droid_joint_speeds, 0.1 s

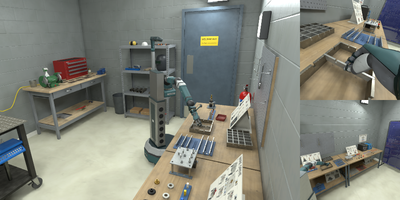R joints 97 73 49 11 45, 0 -816 39, 39 -34 -85, -66 -75 0, 3, tips 16 37 125, 21 56 126, 4 55 125. Torso joints 639. Base. Camera -1107 -2258 900, 36 88 -32, 92 -38 -3

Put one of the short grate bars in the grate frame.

[0.00, 0.00, 0.00, 0.00, 0.00, 0.87, 0.000, -0.019, 0.002, -0.001, 0.039, 0.003, 0.000, 0.035, 0.002, 0.000, 0.000, 0.000, 0.00]
